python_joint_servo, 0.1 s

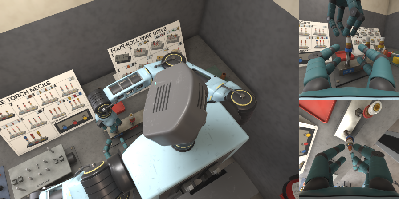R joints 81 -9 -91 84 -99 90 60, 348 141 177, 1 0 -100, -84 -55 0, 18, tips 18 -17 131, 19 17 131, -19 17 131, -19 -17 131. L joints 29 55 -121 111 -101 -92 -140, 290 151 120, 90 -38 22, -39 -92 0, 42, tips 19 29 131, 19 -30 132, -19 -29 131, -19 29 131. Torso joints 782. Base. Camera -88 165 1079, 45 -23 -86, -49 -87 -2
right.servo_j([1.419, -0.160, -1.590, 1.463, -1.728, 1.562, 1.045])
right.gripper.move(0.018)
right.move_thumb(0.018, -0.017, 0.131)
right.move_index(0.019, 0.017, 0.131)
right.move_middle(-0.019, 0.017, 0.131)
right.move_ring(-0.019, -0.017, 0.131)
left.servo_j([0.506, 0.958, -2.104, 1.935, -1.766, -1.598, -2.452])
left.gripper.move(0.042)
left.move_thumb(0.019, 0.029, 0.131)
left.move_index(0.019, -0.030, 0.132)
left.move_middle(-0.019, -0.029, 0.131)
left.move_ring(-0.019, 0.029, 0.131)
torso.move(0.782)
base.move(0.000, 0.000, 0.000)

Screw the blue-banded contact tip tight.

right.servo_j([1.437, -0.137, -1.610, 1.516, -1.709, 1.543, 0.572])
right.move_thumb(0.018, -0.018, 0.131)
right.move_index(0.019, 0.018, 0.131)
left.move_index(0.019, -0.029, 0.131)
left.move_middle(-0.019, -0.028, 0.131)
